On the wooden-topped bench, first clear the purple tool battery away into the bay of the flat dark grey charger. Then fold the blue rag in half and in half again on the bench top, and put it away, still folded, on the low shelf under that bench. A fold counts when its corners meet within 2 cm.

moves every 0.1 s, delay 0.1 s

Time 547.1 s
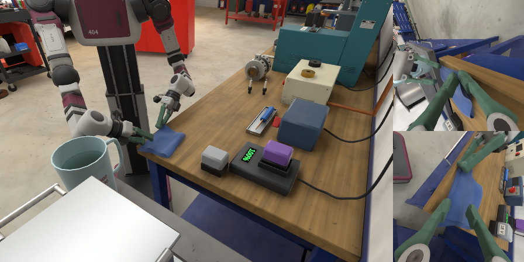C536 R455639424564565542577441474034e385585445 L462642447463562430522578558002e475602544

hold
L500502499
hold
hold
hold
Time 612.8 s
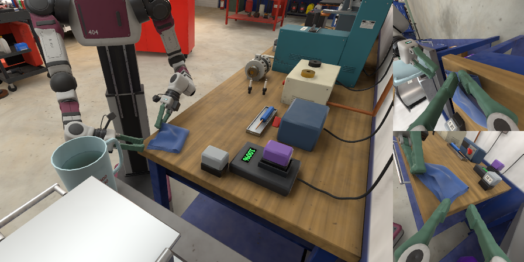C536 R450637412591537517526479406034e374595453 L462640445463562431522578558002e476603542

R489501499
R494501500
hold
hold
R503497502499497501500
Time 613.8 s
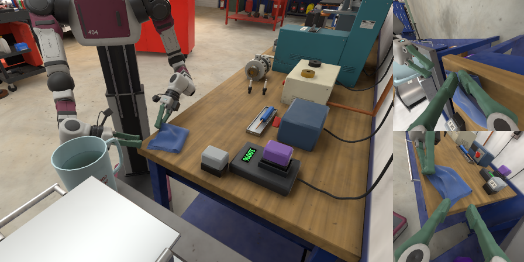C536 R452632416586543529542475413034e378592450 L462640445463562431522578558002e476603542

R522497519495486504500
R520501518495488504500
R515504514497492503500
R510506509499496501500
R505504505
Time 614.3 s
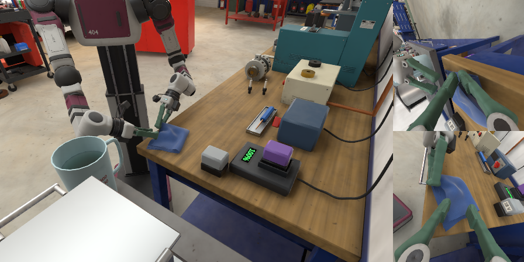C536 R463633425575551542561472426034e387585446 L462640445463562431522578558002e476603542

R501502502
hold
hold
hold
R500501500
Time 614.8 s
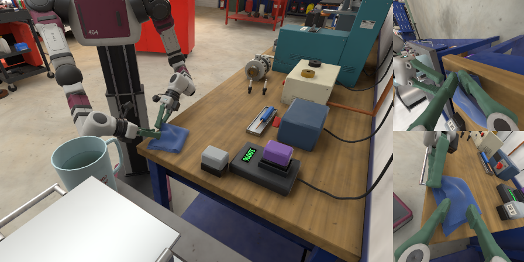C536 R463634426575551543561472426034e387585446 L462640445463562431522578558002e476603542

R500502499
R500503498
R500504498499500501500
R500504497498501501500
R500504497498502501500
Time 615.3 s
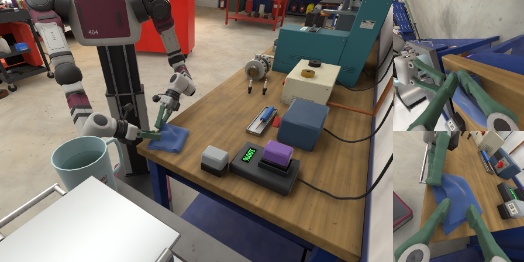C536 R463635425575552542561471426034e388583445 L462640445463562431522578558002e476603542

R498505496499502501500 L500500500
R498505496499502501500
R498504495498502501500
R499503496
R499503498499501501500
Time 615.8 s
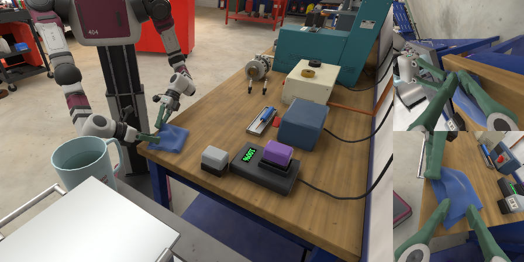C536 R463638423575554538559470425034e387584445 L462640445463562431522578558002e476603542

R499503499
hold
R500501500
hold
hold
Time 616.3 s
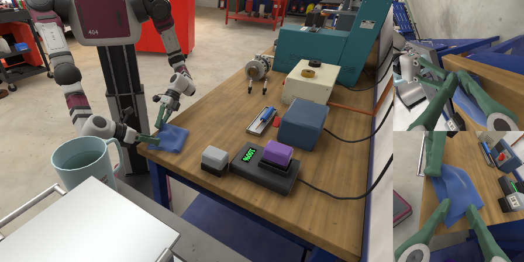C536 R462639423575555537559470425034e387583444 L462640445463562431522578558002e476603542

hold
L500499500500500500512
L500499500500500500516
L500498500
L500497500
L500496500
L500496500
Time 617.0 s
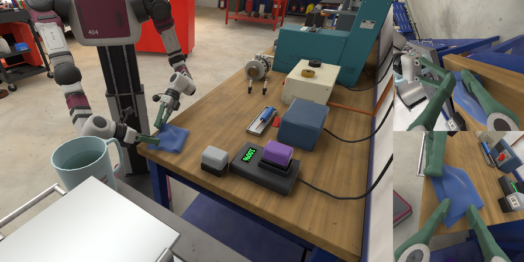C536 R462639423575555537559470425034e387583444 L462639445463562431522578558018e477603542

L499497501
L498498502
L496499504
L495499506
L494499509
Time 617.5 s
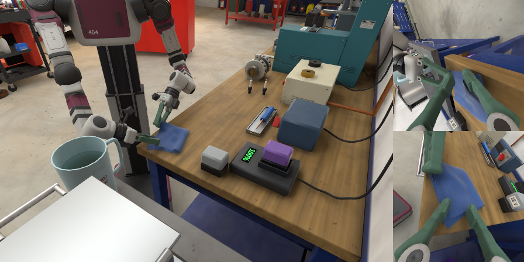C536 R462639423575555537559470425034e387583444 L461638446463562431522578558018e476602543

L493498511
L493495512
L495493512
L497489510
L500485507
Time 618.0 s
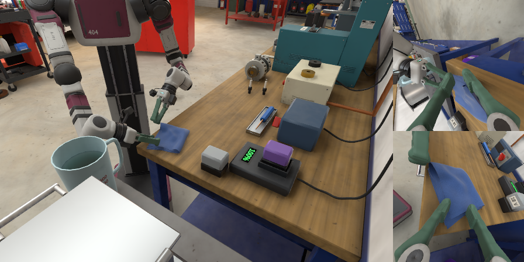C536 R462639423575555537559470425034e387583444 L457635452463562431522578558018e473600550

L502484505
L503484503
L502490501
hold
hold
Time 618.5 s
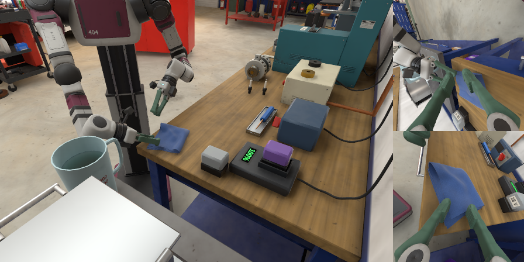C536 R462639423575555537559470425034e387583444 L458628454463562431522578559018e479598552

hold
R500497500 L502495495507496505532
R500494499 L505490490515492510500
R499492498501502498500 L508488486521487513500
R496490496503506497500 L511487483524483514500
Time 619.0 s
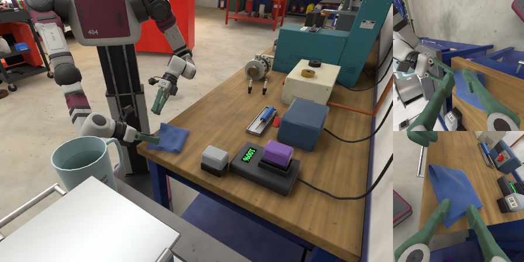C536 R462637422576554537558470424034e387584445 L460625451462568437508570571020e485598546

R488490492505509496500 L514489482525480512500
R480491490507512494500 L515492483525478510500
R473494486508514493500 L517496484524476508500
R470497484508514493500 L519500484523475506500
R473499486507512494500 L520504484521473504500
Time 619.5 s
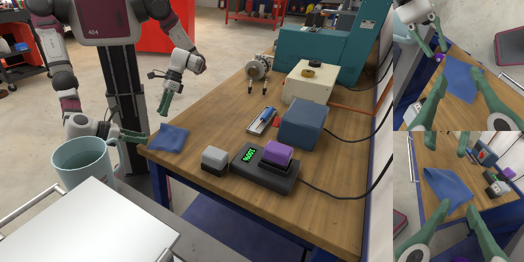C536 R452633417587543525538475411034e378594453 L469621442468586459463528588050e501598519

R479501489505509495500 L521508484519472503500
R489501494 L522511485518471501500
R497500499501501499500 L522513485517470500500
L522513486515470499500
R500500500 L521513488514470497500
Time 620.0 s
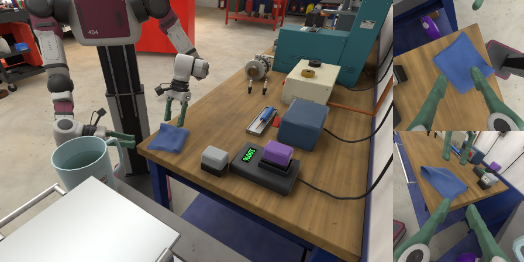C536 R445633413591537518527479406034e371598456 L481627433482596479419498559050e502596501

L517511490511475497500
L512507493507481497500
L506503497503490498500
hold
L500500501500500500500
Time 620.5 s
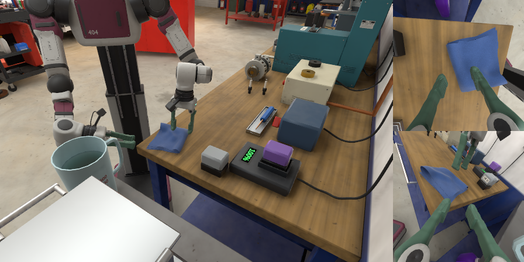C536 R445633413591537518527479406034e371598456 L487631429491599489404495527050e500595492

hold
L500502500
L500513499
L500524500
L500524500
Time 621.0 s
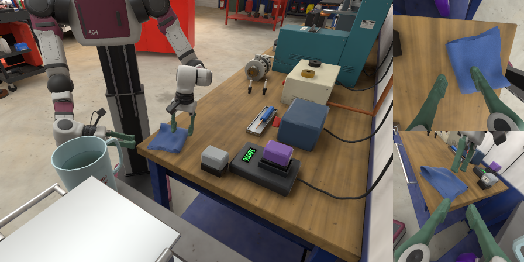C536 R445633413591537518527479406034e371598456 L488637429491599489404494527050e498596493

L500519500
L500513501
L500507500
L500503500
hold
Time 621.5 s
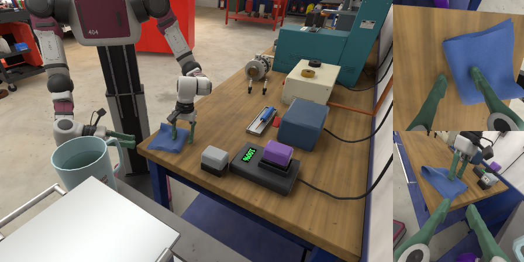C536 R445633413591537518527479406034e371598456 L488643429491599489404494527050e496598494

hold
L500501500
L500502500
hold
L500502500
hold
hold
L500503500
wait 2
L498503500500500500493
L497504501500500500486
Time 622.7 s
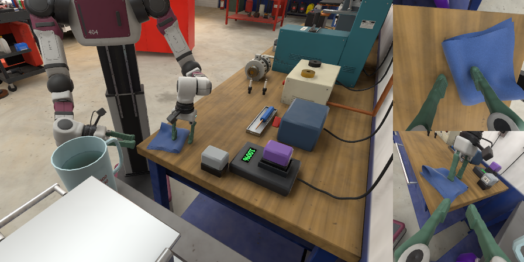C536 R445633413591537518527479406034e371598456 L487644429492599489404495527050e496598494

L496504501
L495503501501500500479
L495504501
L497504501500500500487
L498503501
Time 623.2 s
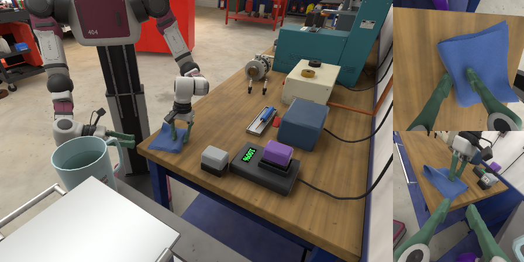C536 R445633413591537518527479406034e371598456 L485644429491599489404495527025e494599494

L497503501500499500490
L497503502
L497503502500500500491
L496503502500500500492
L496504502500500500494
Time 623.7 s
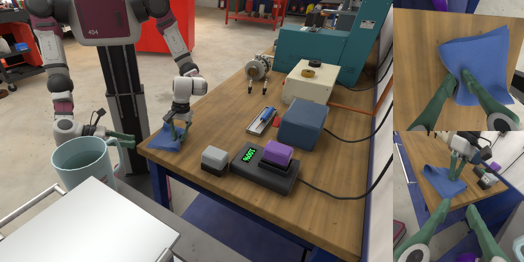C536 R445633413591537518527479406034e371598456 L484644430491599488404495527008e493599495

L497503501
L498503501
hold
L499503501
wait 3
L500493502
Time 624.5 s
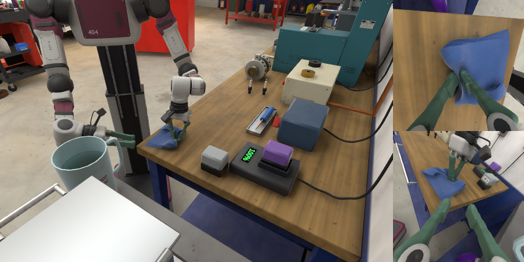C536 R445633413591537518527479406034e371598456 L482644430491599488404495527004e492600496

L500482504
L500477504
L500476504
L500475504499500501500
L500476504
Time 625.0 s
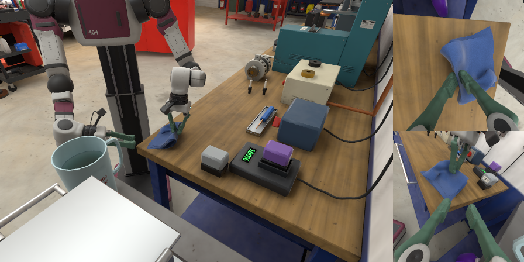C536 R445633413591537518527479406034e371598456 L482633432491599488404495527004e497598495

L500476503498500502500
L500476502497500503500
L500476502498500502500
L501476503498500502500
L501476502497501503500
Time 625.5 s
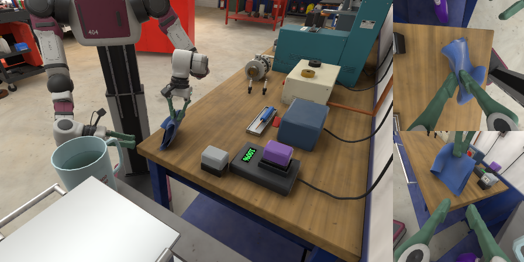C536 R445633413591537518527479406034e371598455 L482620434488598483404492527004e505592494

L501476501497501503500
L502477501498500502500
L502480501498500502500
L501488501
hold
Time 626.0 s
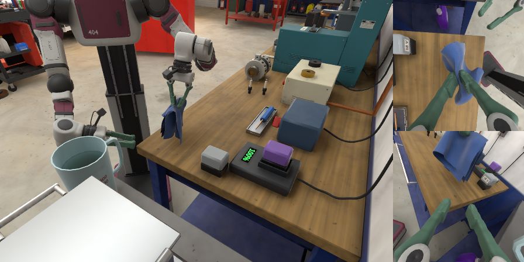C536 R445633413591537518527479406034e371598455 L483607435483596479405490528004e512585493

hold
hold
hold
hold
hold
